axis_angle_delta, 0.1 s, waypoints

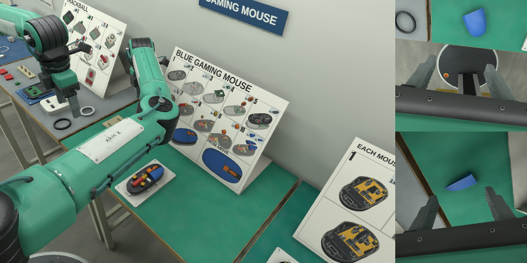R 719 49 837, -1 -1 -100, -30 -95 1, 74. L 420 54 982, 0 -1 -100, -20 -98 1, 77. Camera 76 -563 1478, 65 37 -67, 55 -83 7

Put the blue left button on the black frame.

right position: 0.2 0.0 -1.0; rotation: -0.52 -0.64 -0.57 0.7
left position: 0.0 -0.1 0.0; rotation: 0.06 0.02 1.00 0.8
